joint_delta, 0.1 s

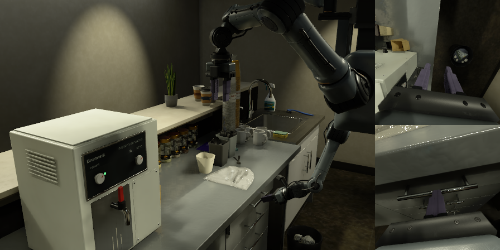R joints 20 25 -99 49 47 -22 -101, 459 -252 773, 87 0 -50, 0 -100 0, 0. L joints 153 39 -135 107 -80 43 -131, 442 289 1431, 0 0 -100, -100 6 0, 36. Torso joints 632. Base. Camera -127 1341 1667, 54 -80 -27, -83 -56 -2

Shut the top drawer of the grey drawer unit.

R506493504487489505506500 L500499500499500500499500 B500500500
